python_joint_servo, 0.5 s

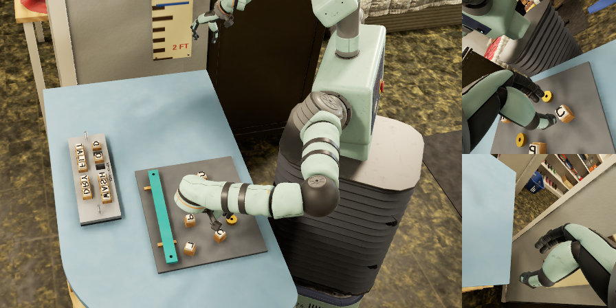R joints 93 70 -70 118 89 -90 101, 542 -171 163, 0 1 -100, 100 0 0, 47, tips 12 10 104, 17 70 105, 4 69 105. L joints 124 129 -131 107 163 -111 -83, 262 477 94, 0 0 -100, 41 91 0, 34, tips 13 -16 105, 17 -63 105, 3 -63 105. Torso joints 180. Base. Camera 41 1379 1308, 16 -67 -72, -95 -31 8
right.servo_j([1.622, 1.218, -1.224, 2.054, 1.562, -1.578, 1.757])
right.gripper.move(0.047)
right.move_thumb(0.012, 0.010, 0.104)
right.move_index(0.017, 0.070, 0.105)
right.move_middle(0.004, 0.069, 0.105)
left.servo_j([2.170, 2.246, -2.279, 1.870, 2.842, -1.945, -1.445])
left.gripper.move(0.034)
left.move_thumb(0.013, -0.016, 0.105)
left.move_index(0.017, -0.063, 0.105)
left.move_middle(0.003, -0.063, 0.105)
torso.move(0.180)
base.move(0.000, 0.000, 0.000)

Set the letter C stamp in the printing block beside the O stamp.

right.servo_j([1.611, 1.212, -1.227, 2.048, 1.551, -1.570, 1.754])
right.move_index(0.017, 0.069, 0.105)
left.servo_j([2.127, 2.196, -2.348, 1.855, 2.788, -1.808, -1.569])
torso.move(0.183)
